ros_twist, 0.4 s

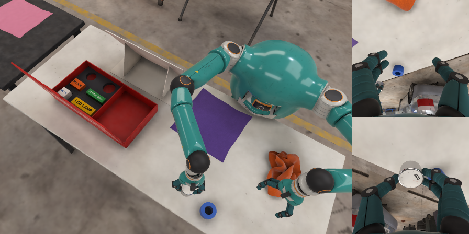R 670 -105 108, 16 4 -99, -50 86 -5, 43, tips 0 -30 145, 12 31 146, -12 30 146. L 550 185 140, 22 -17 -96, 58 81 -1, 95, tips 0 57 146, 12 -55 147, -12 -55 147. Base. Camera 873 -100 1041, -43 -19 -88, -51 86 6

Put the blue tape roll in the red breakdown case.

right_twist: {linear: {x: -0.041, y: -0.059, z: 0.070}, angular: {x: -0.08, y: -0.09, z: -1.12}}
right_gripper: {position: 0.029}
right_thumb: {thumb_x: 0.000, thumb_y: 0.000, thumb_z: 0.000}
right_index: {index_x: 0.000, index_y: 0.000, index_z: 0.000}
right_middle: {middle_x: 0.000, middle_y: 0.000, middle_z: 0.000}
left_twist: {linear: {x: 0.144, y: -0.181, z: -0.003}, angular: {x: 0.00, y: 0.00, z: 0.00}}
left_gripper: {position: 0.096}
left_thumb: {thumb_x: 0.000, thumb_y: 0.000, thumb_z: 0.000}
left_index: {index_x: 0.000, index_y: 0.000, index_z: 0.000}
left_middle: {middle_x: 0.000, middle_y: 0.000, middle_z: 0.000}
cmd_vel: {linear: {x: 0.000, y: 0.000}, angular: {z: 0.000}}
